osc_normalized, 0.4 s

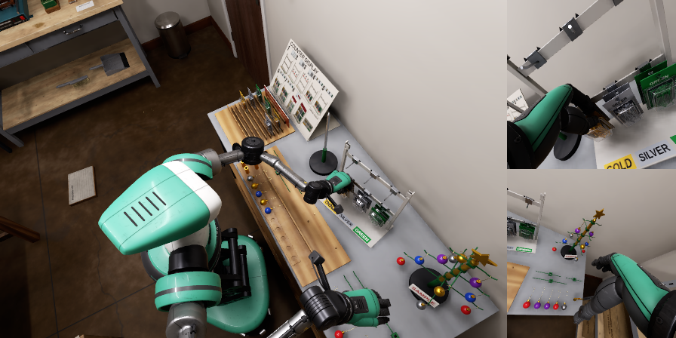R 506 -309 433, 0 0 -100, 100 0 0, 96, tips 15 -12 123, 21 106 124, 4 106 125, -13 107 122, -28 104 102. L 641 137 138, 33 10 -94, -80 -51 -33, 0, tips 15 -40 124, 23 -52 125, 6 -51 125, -10 -43 56, -22 -42 50. Base. Camera 354 -392 1301, -5 51 -86, 98 -12 -13

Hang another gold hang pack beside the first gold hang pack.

[0.000, 0.000, 0.000, 0.000, 0.000, 0.000, -1.00, 0.000, 0.000, 0.000, 0.000, 0.000, 0.000, 0.000, 0.000, 0.000, 0.000, 0.000, 0.000, 0.000, 0.000, 0.000, 0.019, 0.012, -0.016, -0.045, 0.058, 0.071, 1.00, 0.000, 0.000, 0.000, 0.000, 0.000, 0.000, 0.000, 0.000, 0.000, 0.000, 0.000, 0.000, 0.000, 0.000, 0.000, 0.000, 0.000, 0.000]
